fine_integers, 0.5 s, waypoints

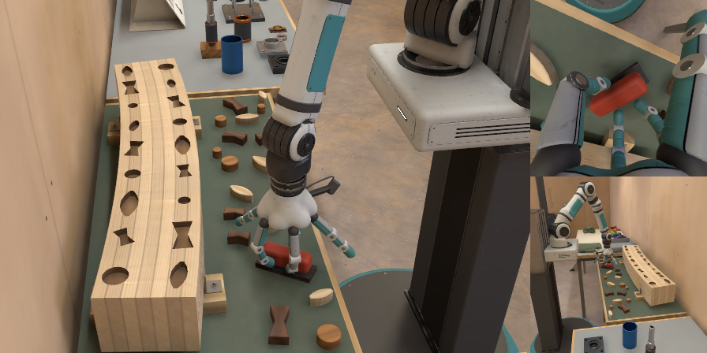R 402 247 41, 0 0 -100, 54 84 0, 51, tips 0 -33 146, 111 -36 130, 20 27 146, -20 27 147, -112 -36 130. Base. Camera 580 1144 826, -13 -82 -56, -99 15 0
40219,24713,4148,8793,30145,-29,5097,0,-3320,14634,11139,-3622,13045,2006,2735,14616,-1966,2693,14666,-11230,-3641,12974,0,0,0

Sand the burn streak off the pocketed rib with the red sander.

40190,24754,9300,8793,30150,-36,5100,0,-3317,14639,11264,-3669,12956,1998,2717,14613,-2018,2645,14658,-11238,-3654,12973,1,-1,-1
